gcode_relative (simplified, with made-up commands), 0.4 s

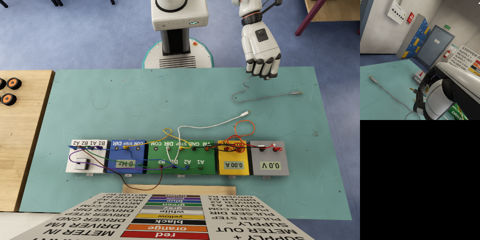R 606 320 137, 32 12 -94, 93 17 33, 0, tips 25 54 154, 27 78 157, 9 64 89, -14 61 79, -31 59 72. Base. Camera 972 6 774, -32 -2 -95, 8 100 -5

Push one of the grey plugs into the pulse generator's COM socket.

G91 G1 X0.9 Y1.0 Z-1.0 A0.0 B0.0 C0.0 S0.2
M100 (base) -12.0 -9.0 0.0
